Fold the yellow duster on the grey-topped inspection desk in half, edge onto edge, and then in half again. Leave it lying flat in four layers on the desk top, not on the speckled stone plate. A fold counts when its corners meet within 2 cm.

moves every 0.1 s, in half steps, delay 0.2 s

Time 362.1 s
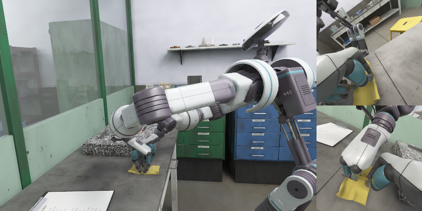C511 R477641531499597477401502516000t522546654i524571655m508554593e590591617 L473640516500600496402501520000t522453651i525432653m509444579e490543437

Rt500510497i501490497m501500497 Li500506498
Rt500514495i502485495m501499496
Rt501515495i503485495 Li501507498
Rm500500496 Lt501493498
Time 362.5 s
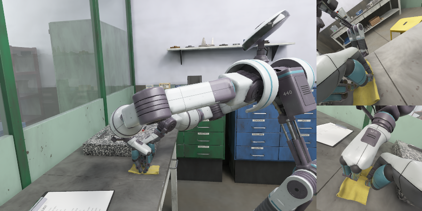C511 R477641531499597477401502516000t522548654i524570656m509554591e590591617 L473640516500600496402501520000t522452652i525432653m509444579e490543437

Rm500500496
Rm500500496
Rm500500496
Rm500500496
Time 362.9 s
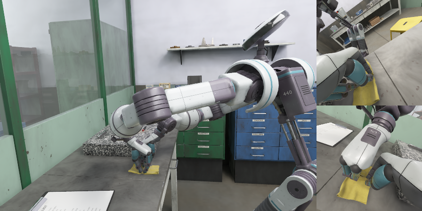C511 R477641531499597477401502516000t522548653i526569655m509554586e590591617 L473640516500600496402501520000t522453652i525432653m509444579e490543437

Rm500500496
Rm500500497
Rm500501497
hold
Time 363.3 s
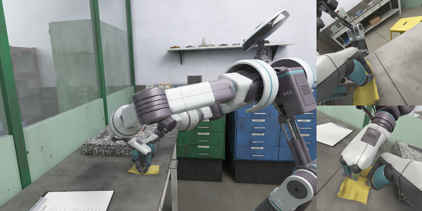C511 R477641531499597477401502516000t522548653i526569655m509554581e590591617 L473640516500600496402501520000t522453652i525432653m509444579e490543437

Rm500502498
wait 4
R500508500500502500500 L499504498500498500500
R500502500500504500500 L499498498500498503500
R502494499 L502492499
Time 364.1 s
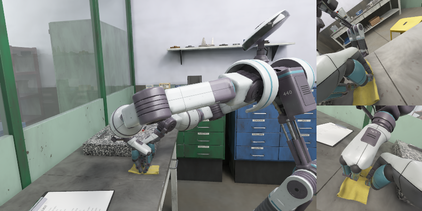C511 R477641531499597477401502516000t522548653i526569655m509556578e590591617 L473640516500600496402501520000t522453652i525432653m509444579e490543437

R503486498 L505484497
R506480498 L508478497
R508476497501500502500 L510474497
R510476497 L513476498
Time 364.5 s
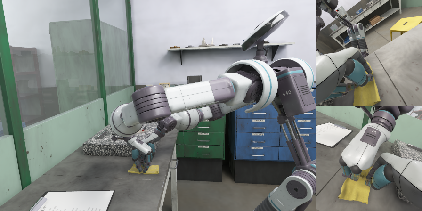C511 R477640531498597477402502518000t522548653i526569655m509556578e590591617 L473639516499600496402500519000t522453652i525432654m509444579e491541436

R510478497 L510478497
R506486498 L506488498
R502494499 L502496499
hold
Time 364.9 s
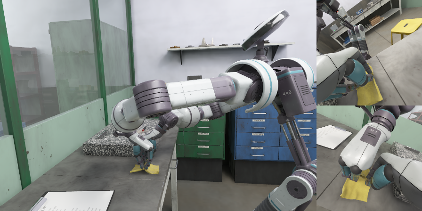C511 R479635531497598478402501518000t522548653i526569655m509556578e590590618 L476634515499600496402499519000t522453652i525432654m509444579e492536435

hold
R508492497 L509492499
R516480496 L516480496
R525468494e501486514 L527468493
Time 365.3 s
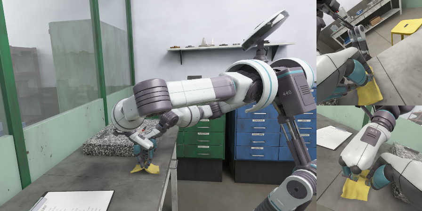C511 R479634531498598478402502518000t522548653i526569655m509556578e590589619 L476633515499600496402500519000t522453652i525432654m509444579e492535434

R531464492e501484514 L533464491
R539460489e502486516 L540460491
R545458487e504488516 L543458488
R548458488 L549458487
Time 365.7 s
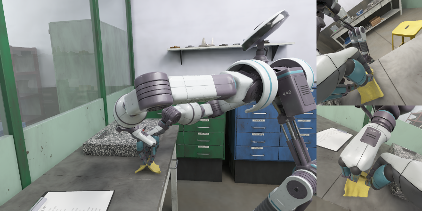C511 R483629529497598478402501518000t522548653i526569655m509556578e590587621 L481628514498600496402499519000t522453652i525432654m509444579e493529432

R548460488 L551458485
R543470488 L543468488
R533480491 L533478491
R519490496 L519490496
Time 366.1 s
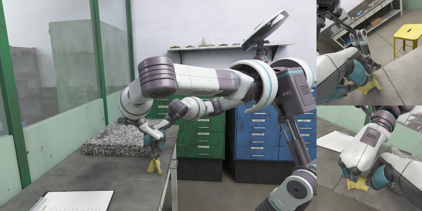C511 R493620527497597478402501518000t522548653i526569655m509556578e592586624 L490619511498600496402499519000t522453652i525432654m509444579e497517429

R509496499500500497500 L509496499
L503500500
hold
hold
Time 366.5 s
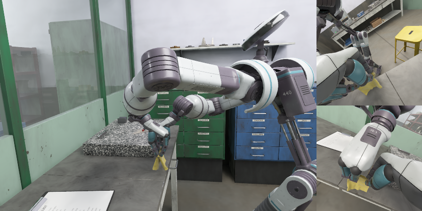C511 R498617526498598478402502518000t522548653i526569655m509556578e592585625 L495616510499600496402499519000t522453652i525432654m509444579e499513428

hold
R500500500
R501500502
hold
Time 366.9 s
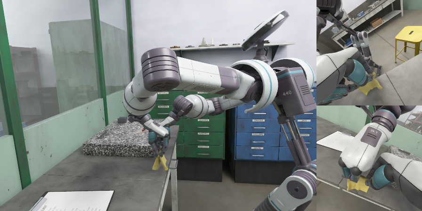C511 R498617526498598478402502518000t522548653i526569655m509556578e592585625 L495616510499600496402500519000t522453652i525432654m509444579e499513428

L502500499
hold
hold
hold
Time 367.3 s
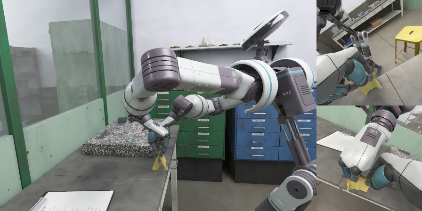C511 R498617526498598478402502518000t522548653i526569655m509556578e592585626 L495616510499600496402500519000t522453652i525432654m509444579e499513428

R500500500
hold
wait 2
R508500497498500494500e495484503 L506500498500500493500
R516500496497500485500e487468507 L515500497498500484500
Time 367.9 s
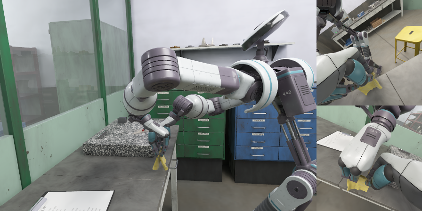C511 R498617526498598478402502518000t522548653i526569655m509556578e592585625 L495616510499600496402500519000t522453652i525432654m509444579e499513428

R526500496495500476500e484456509 L526502496495500476500
R537502493495500472500e489470505 L537504493493500473500
R543504491495500472500e494488499 L543506491493500473500
R547508491494500475500 L546510489494500475500i501508498
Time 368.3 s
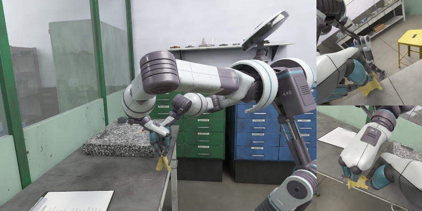C511 R504617525512596475403516518000t522548653i526569655m509556578e590579627 L501616509513599494403514519000t522453652i525432654m509444579e497516429

R543512491496500478500 L543514491495498479500
R535518494497500482500 L537518493497498485500
R524524495 L525524494499500491500t501491498
R515530497 L515530497i502508497
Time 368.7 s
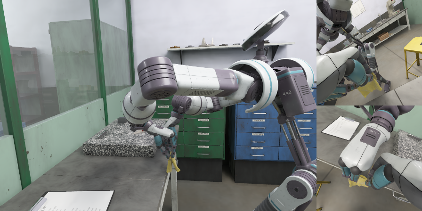C511 R513619523526593472407531517000t522548653i526569655m509556578e590580626 L510619507527596490406529518000t522453652i525433654m509444579e496520430

R504532499 L504534499
R497534502 L496534501t501491497i502509497
R488532504 L488530501
R482528503 L482528503i501510497
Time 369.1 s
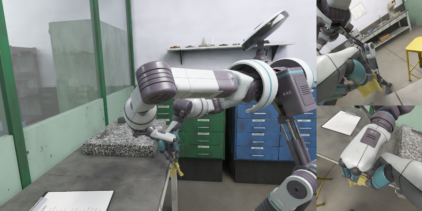C511 R515626523527592472407533517000t522548653i526569655m509556578e592584626 L512625507529595490406530518000t522452652i526432654m509444579e495524431

R481522504 L480522502500500500500
R481516504e497498495 L481516504
R488508504 L487508502t501490497
R496502501
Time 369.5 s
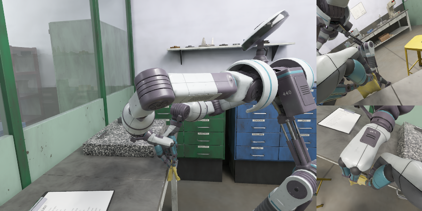C511 R511630523527592472407533517000t522548653i526569655m509556578e592586625 L509629507529595490407531518000t522453652i525433654m509444579e494528432

hold
R500500500
hold
hold
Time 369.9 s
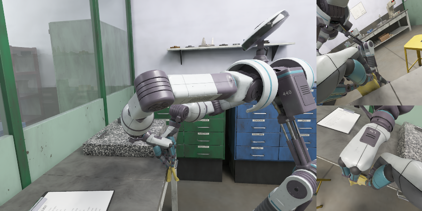C511 R510631523527592472407533517000t522548653i526569655m509556578e592585625 L507630508529595490406531518000t522453653i525433654m509444579e493530432

hold
hold
hold
hold
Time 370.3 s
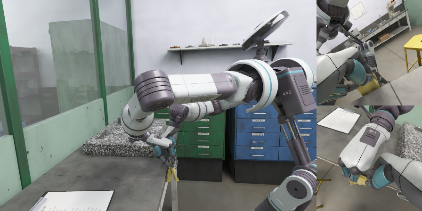C511 R510631523527592472407533517000t522548653i526569655m509556578e592585625 L507630508529595490406530518000t522453653i525433654m509444579e493530432

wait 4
R494504502 L494504502
R485508503 L485508503
R478510504 L479512505
R474510504 L474510504
R470508507 L469510505
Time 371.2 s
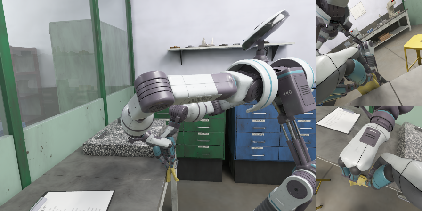C511 R508632524527592472407533517000t522548653i526569655m509556578e591585624 L506631508529595490406531518000t522453653i525433654m509444579e493532433

R467508506 L467508506
R466506507 L466506507
R464506508 L464504508
R464502508 L464504508
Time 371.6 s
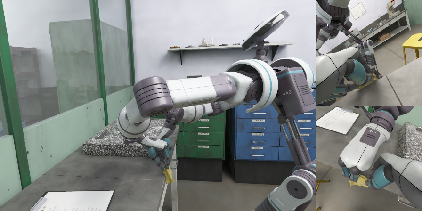C511 R502634525527592472407533517000t522548653i526569655m509556578e589585621 L500633509529595490407531518000t522453653i525433654m509444579e492537434

R463502507 L464504508
R463502507 L463502507
R463502507e486488488 L464502508
R466502507 L464502508
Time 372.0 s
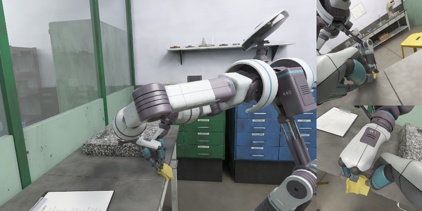C511 R496634526528592472407533517000t522548653i526569655m509556578e587584619 L493633511530595490407531518000t522453653i525433654m509444579e491541436

R466500507 L466502507
R464500508500500503500 L466502507500500503500
R463500507501500504500 L465502506501500504500
R466502507 L466502507
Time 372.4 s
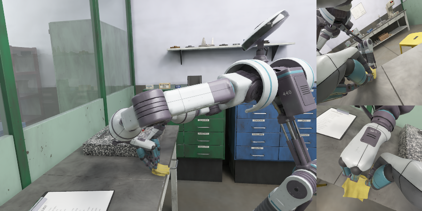C511 R488635528527592472407533517000t522548653i526569655m509556578e584582615 L485634512529595490407531518000t522453653i525433654m509444579e490547438

R467502506 L467502506
R470504507500500503500 L469502508500500503500
R474502504501500504500 L473504507501500504500
R484502504 L484502504
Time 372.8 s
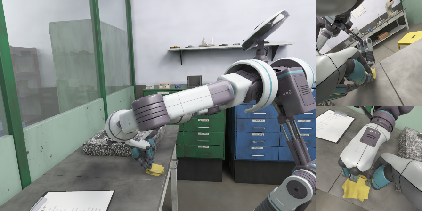C511 R481635529526592472407532517000t522548653i526569655m509556578e582581613 L478634514528596491406529518000t522453653i525433654m509444579e489550440

hold
hold
L500500500
R500500500
